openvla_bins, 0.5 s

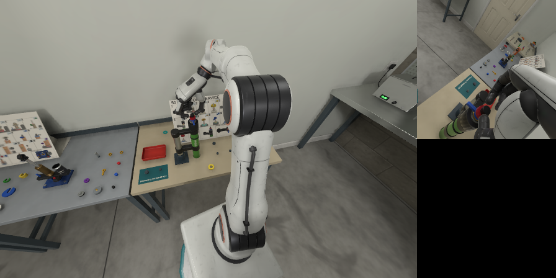R -83 -114 690, -1 67 74, -91 31 -29, 12, tips 25 42 155, 25 91 157, 9 62 105, -14 58 93, -30 55 84. Base. Head -23 48. Camera 1521, 0 -67 -74

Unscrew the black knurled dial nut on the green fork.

124 141 114 128 128 128 23 128 128 128 128 128 128 128 128 129 128 127 128 128 128 128 128 128 128 128 128
